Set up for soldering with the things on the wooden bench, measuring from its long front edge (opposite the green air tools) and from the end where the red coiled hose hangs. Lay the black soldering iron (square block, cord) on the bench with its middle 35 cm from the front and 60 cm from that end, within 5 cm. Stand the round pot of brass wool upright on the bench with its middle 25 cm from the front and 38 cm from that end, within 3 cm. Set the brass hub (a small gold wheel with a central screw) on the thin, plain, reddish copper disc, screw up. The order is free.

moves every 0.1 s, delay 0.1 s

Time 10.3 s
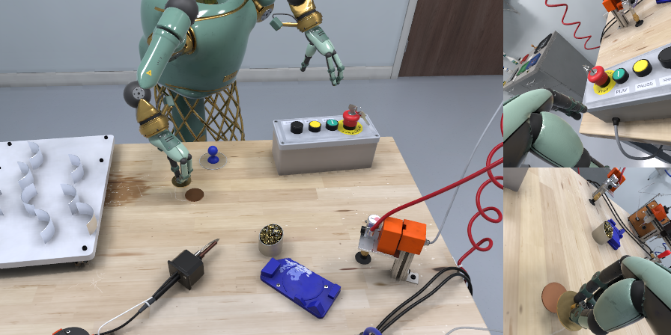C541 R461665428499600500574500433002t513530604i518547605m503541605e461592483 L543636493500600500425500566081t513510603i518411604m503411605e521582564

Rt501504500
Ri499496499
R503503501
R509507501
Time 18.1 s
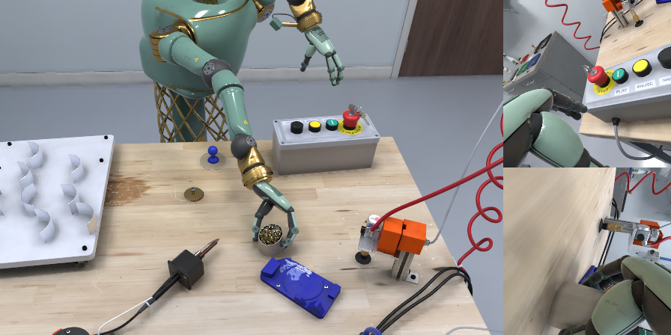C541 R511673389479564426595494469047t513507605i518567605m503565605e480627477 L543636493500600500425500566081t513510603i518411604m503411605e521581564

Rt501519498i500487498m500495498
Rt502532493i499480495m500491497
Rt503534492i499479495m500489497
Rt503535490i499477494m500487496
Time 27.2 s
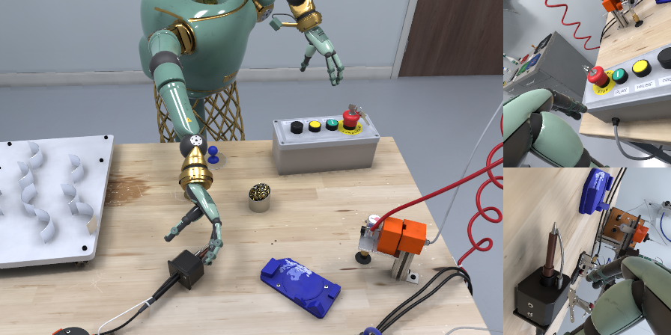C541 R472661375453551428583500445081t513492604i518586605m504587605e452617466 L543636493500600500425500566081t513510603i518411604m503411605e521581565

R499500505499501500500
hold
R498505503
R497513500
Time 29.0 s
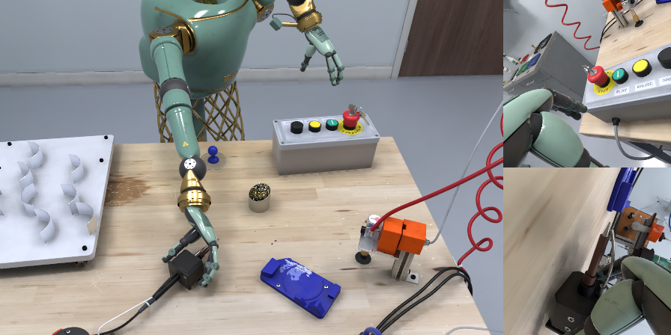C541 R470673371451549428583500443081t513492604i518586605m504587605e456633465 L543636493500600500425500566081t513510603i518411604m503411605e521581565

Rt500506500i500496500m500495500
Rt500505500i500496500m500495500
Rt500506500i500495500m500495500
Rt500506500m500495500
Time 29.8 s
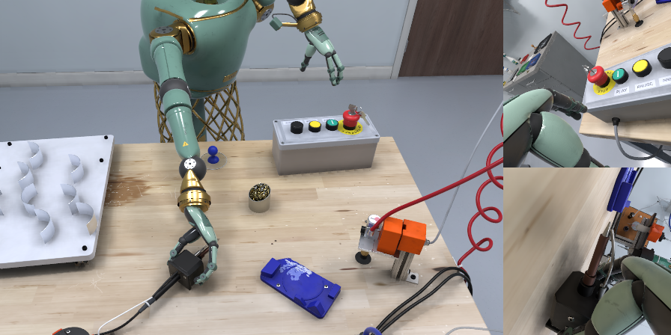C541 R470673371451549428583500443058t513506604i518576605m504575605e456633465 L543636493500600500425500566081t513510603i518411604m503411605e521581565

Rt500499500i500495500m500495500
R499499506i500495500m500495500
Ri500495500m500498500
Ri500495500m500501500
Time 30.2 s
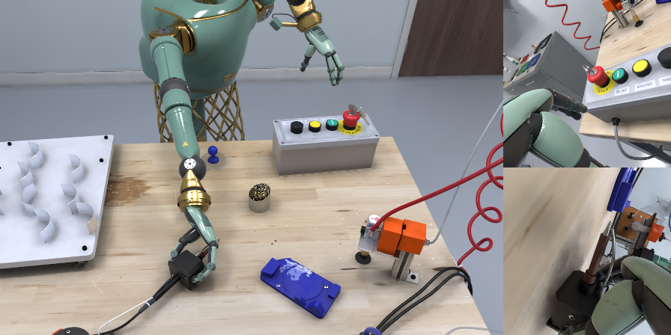C541 R470673371451549428583500443049t513508604i518570605m504570605e456633465 L543636493500600500425500566081t513510603i518411604m503411605e521581565

Rt500506500i500497500m500498500
Rt501520498i500490499m500493499
Rt502532493i499482496m500489497
Rt502534491i499478495m500489497
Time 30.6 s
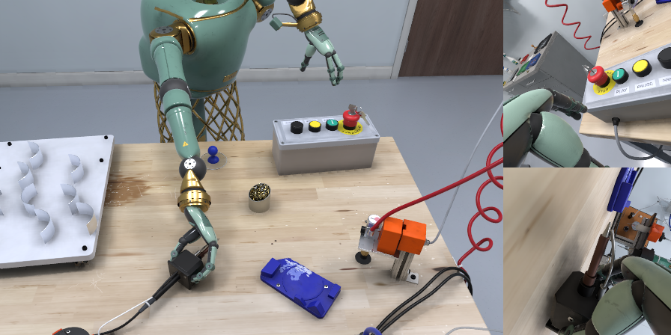C541 R470673371451549428582500443045t513510604i518567605m504567605e456634465 L543636493500600500425500566081t513510603i518411604m503411605e521581565

Rt503535491i499476494m500487497
hold
Rt503534490
R499495507t503535490m500487497
R496489509
R494484512 Le501502495
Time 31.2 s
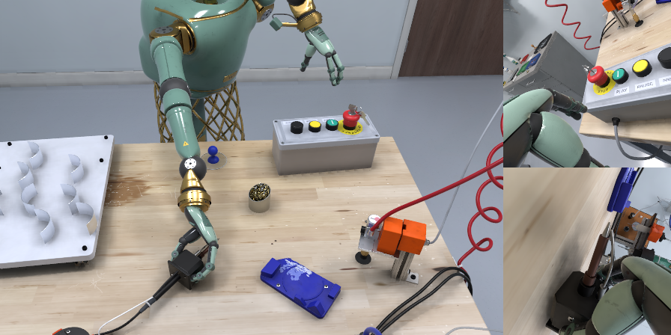C541 R470672371451550428582500443044t513510605i518566605m504566605e456632465 L543636493500600500425500566081t513510603i518411604m503411605e521581565

R492483515
R487486521500500500500
R482488528
R480492531500500500500
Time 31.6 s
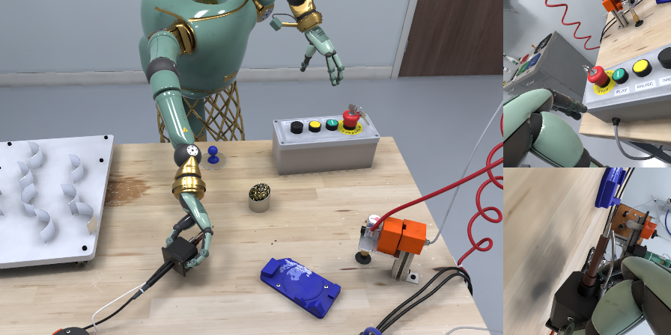C541 R466666375451550428582500443044t513510605i517566605m503566605e448618465 L543636493500600500425500566081t513510603i518411604m503411605e521581565

R478497532500500500500
R479501530
R482504526
R487505519e486501504
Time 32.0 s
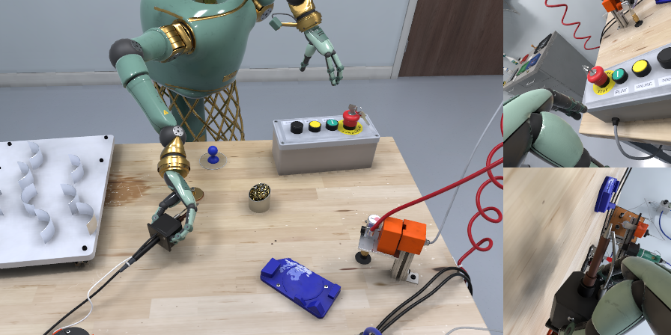C541 R458664388452550428583499444044t513510605i517566605m503566605e430611468 L542636493500600500425500566081t513510603i518411604m503411605e521581565

R493503510e497500501
Re502501499
hold
hold
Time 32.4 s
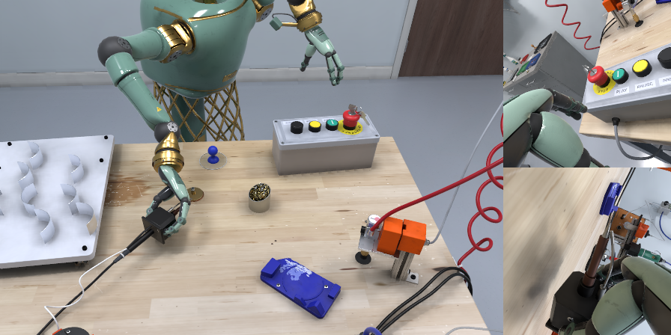C541 R455666392451550428583500444044t513510605i517566605m503566605e425611470 L543636493500600500425500566081t513510603i518411604m503411605e521581564

hold
hold
R499498504t501535490
hold
R499498503
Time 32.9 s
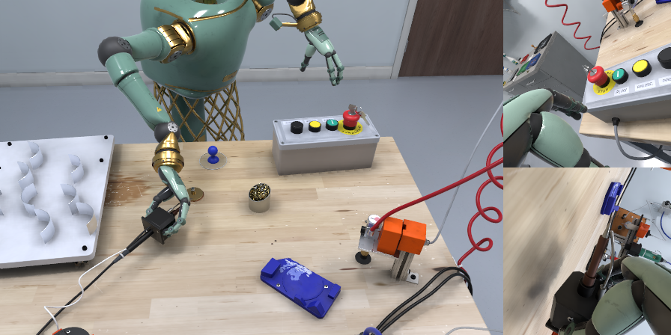C541 R454666392451550428583500444044t513510605i517566605m503566605e425611470 L543636493500600500425500566081t513510603i518411604m503411605e521581565

hold
hold
R499504503
R499509503
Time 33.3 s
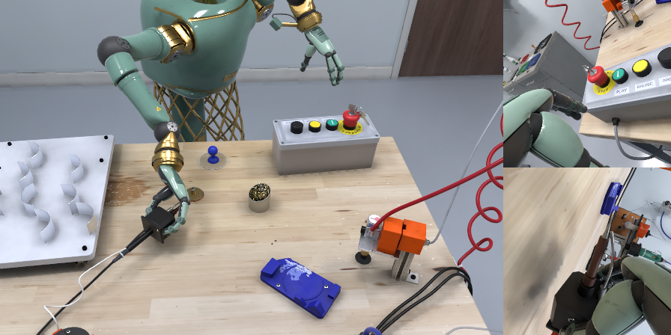C541 R454666393451550428583500443044t512510605i517566605m503566605e425611470 L543636493500600500425500566081t513510603i518411604m503411605e521581564

R501511502e500513496
R502511502500499499500e495520496
R505512503501498499500e489531497
R500506502500500500500e485534500
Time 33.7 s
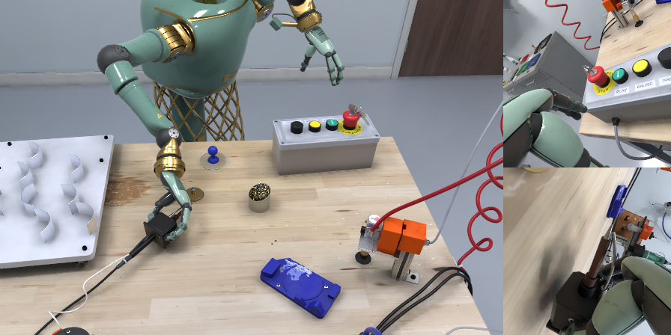C541 R455670393451550428583500444044t512510605i517566605m503567605e423616469 L543636493500600500425500566081t513510603i518411604m503411605e521581564

R493499501e489520502
hold
R499498502
hold
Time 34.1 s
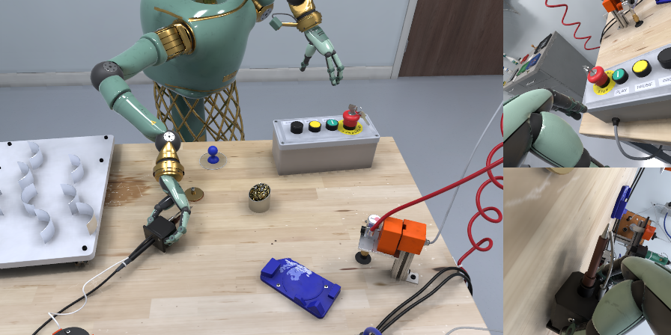C541 R454673393451550428583500444044t512510605i517566605m503567605e418626470 L542636493500600500425500566081t513510603i518411604m503411605e521581564

Rt502527494i500482496m500490497
Rt501509499i500494499m500497499
Rt500499500i500501500m500501500
Rt500498500i500502500m500502500
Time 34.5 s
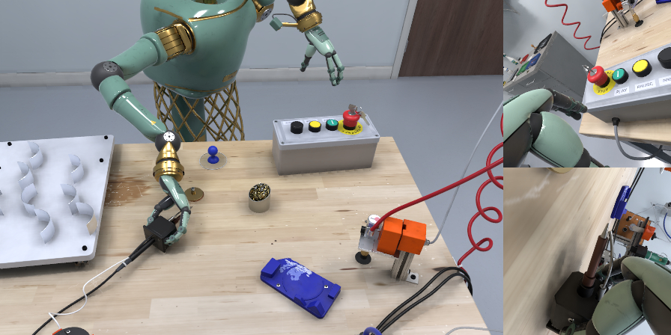C541 R454672392452550428583500444045t512509605i518566605m503567605e418626470 L543636493500600500425500566081t513510603i518411604m503411605e521581564

Rt500498500i500503500m500503500
Rt500497500i500504500m500504500
Rt500490499i500511500m500511500
Rt500487499i500515500m500514500
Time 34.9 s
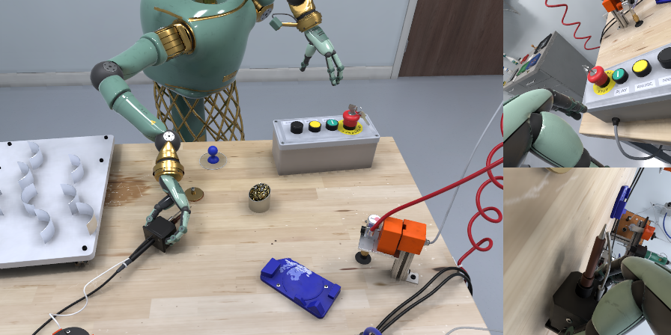C541 R454672393452550428583500444051t512506605i518570605m503570605e418626470 L543636493500600500425500566081t513510603i518411604m503411605e521581564

Rt500490500i500511500
Rt501495500
hold
Rt500501500
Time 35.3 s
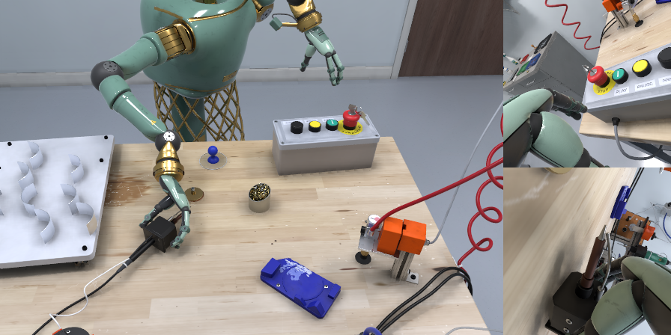C541 R454672393452550428583500444077t512494604i518584605m503583605e418626470 L543636493500600500425500566081t513510603i518411604m503411605e521581564

Rt500501500
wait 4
R501500502
hold
hold
hold
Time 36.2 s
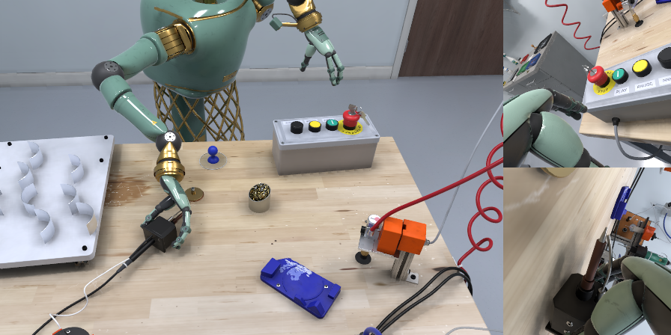C541 R455673393452550428583500444077t513495604i518584605m503584605e418625469 L543636493500600500425500566081t513510603i518411604m503411605e521581564

R500488505
R500478509
R500471512500500499500
R500467513
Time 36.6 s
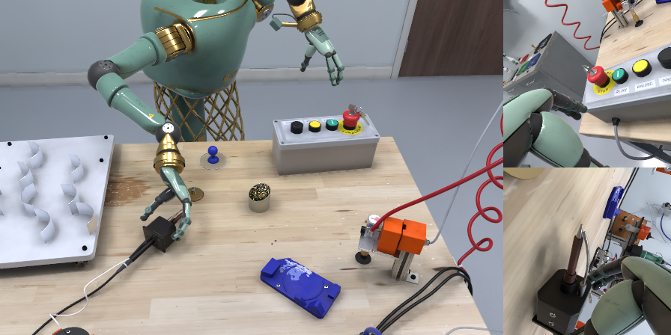C541 R455668394452550428583500444077t513495604i518584605m503584605e416626471 L543636493500600500425500566081t513510603i518411604m503411605e521581564

R499467516
R498469519
R497474520
R496478520
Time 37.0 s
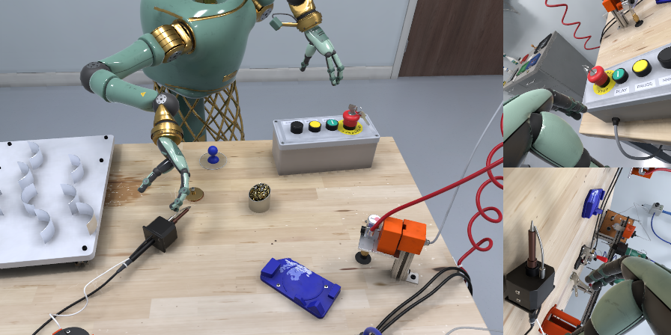C541 R455654400452551428583499444077t513495604i518584606m503584605e410629474 L543636493500600500425500566081t513510603i518411604m503411605e521581564

R496481519
R496485516
R498491510
hold
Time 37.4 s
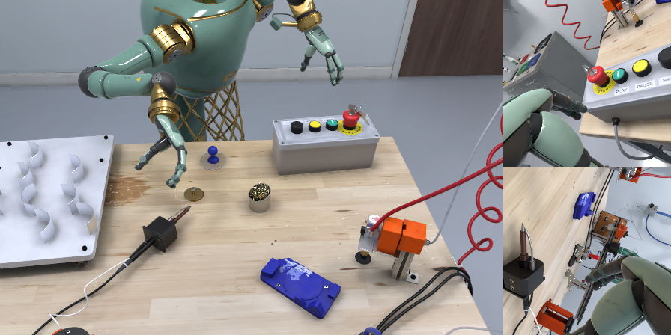C541 R453645408452551428583499444077t513495604i518584606m503584605e407633476 L543636493500600500425500566081t513510603i518411604m503411605e521581564

hold
hold
hold
hold
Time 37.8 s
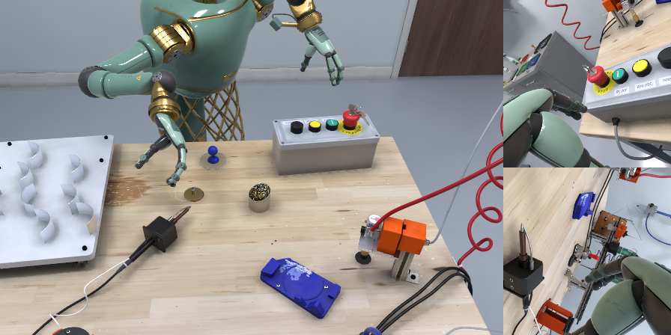C541 R453645409452551428583499444077t513495604i518584606m503584605e407633476 L543636493500600500425500566081t513510603i518411604m503411605e521581564

hold
hold
hold
hold
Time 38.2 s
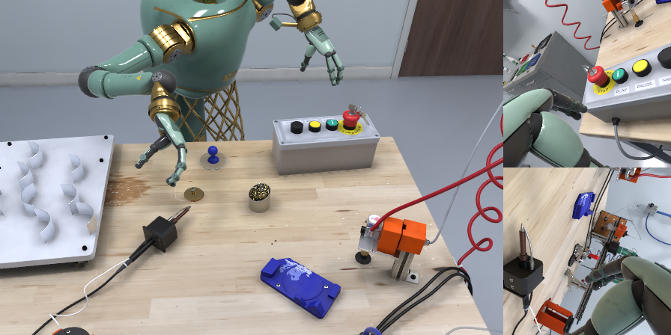C541 R453645409452551428583499444077t513495604i518584606m503584605e407633476 L543636493500600500425500566081t513510603i518411604m503411605e521581564

done
